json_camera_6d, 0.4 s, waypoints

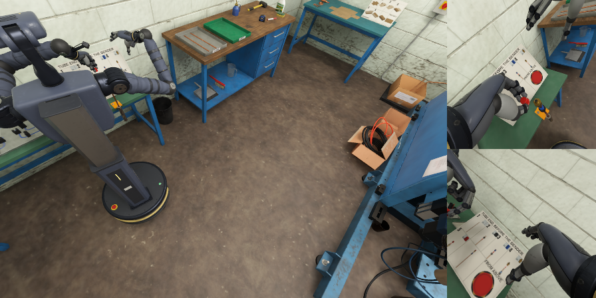R -660 -657 1194, -61 30 73, -74 -54 -40, 96, tips 15 -12 123, 21 106 124, 4 106 125, -13 107 122, -28 104 102. L -777 -482 1120, 11 50 86, 27 81 -51, 11, tips 15 -35 124, 23 -62 125, 6 -58 125, -10 -43 56, -22 -42 51. Base. Camera 1050, 8 -55 -83
{"right": {"position": [-0.660, -0.657, 1.194], "rotation": [-0.278, 0.784, -0.554, -0.739, -0.543, -0.398], "gripper": 0.096, "thumb": [0.015, -0.012, 0.123], "index": [0.021, 0.106, 0.124], "middle": [0.004, 0.106, 0.125], "ring": [-0.013, 0.107, 0.122], "little": [-0.028, 0.104, 0.102]}, "left": {"position": [-0.777, -0.482, 1.120], "rotation": [0.957, -0.288, 0.044, 0.269, 0.814, -0.514], "gripper": 0.011, "thumb": [0.015, -0.035, 0.124], "index": [0.023, -0.062, 0.125], "middle": [0.006, -0.058, 0.125], "ring": [-0.010, -0.043, 0.056], "little": [-0.022, -0.042, 0.051]}, "base": [0.000, 0.000, 0.000]}

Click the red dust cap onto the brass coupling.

{"right": {"position": [-0.661, -0.656, 1.193], "rotation": [-0.278, 0.785, -0.554, -0.739, -0.543, -0.398], "gripper": 0.096, "thumb": [0.015, -0.012, 0.123], "index": [0.021, 0.106, 0.124], "middle": [0.004, 0.106, 0.125], "ring": [-0.013, 0.107, 0.122], "little": [-0.028, 0.104, 0.102]}, "left": {"position": [-0.773, -0.481, 1.120], "rotation": [0.956, -0.292, 0.037, 0.269, 0.813, -0.517], "gripper": 0.000, "thumb": [0.016, -0.046, 0.120], "index": [0.022, -0.056, 0.123], "middle": [0.006, -0.053, 0.122], "ring": [-0.010, -0.043, 0.056], "little": [-0.021, -0.042, 0.051]}, "base": [0.000, 0.000, 0.000]}
